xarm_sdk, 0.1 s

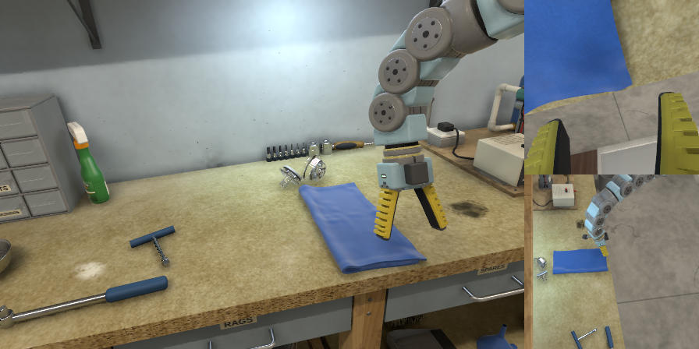R 670 15 64, -24 29 -93, -77 -63 0, 84. Base. Camera 641 570 444, 47 -77 -43, -87 -48 -8
arm.set_servo_cartesian([670.5, 15.3, 64.4, -179.9, 21.9, -50.7])
arm.set_gripper_position(780)
base.move(0.0, 0.0, 0.0)

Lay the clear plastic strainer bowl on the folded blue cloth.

arm.set_servo_cartesian([670.7, 15.3, 64.4, -179.9, 21.9, -50.7])
arm.set_gripper_position(778)
base.move(2.8, 2.8, -0.4)
